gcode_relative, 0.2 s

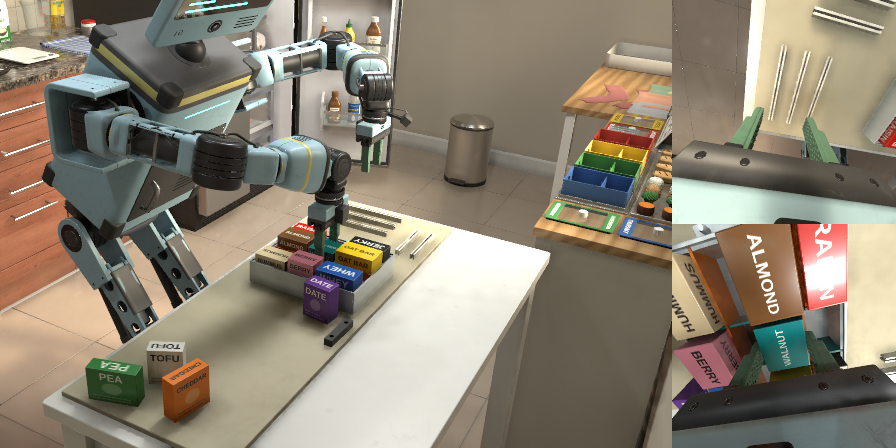R 489 14 79, 0 0 -100, 0 100 0, 57. L 434 351 168, 0 0 -100, -1 -100 0, 56. Base. Camera 1202 -1352 876, -41 81 -43, 88 47 5

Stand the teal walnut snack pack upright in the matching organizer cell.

T1 G91 G1 X-0.1 Y-0.1 Z-0.5 A0.0 B0.0 C0.0 S72.0
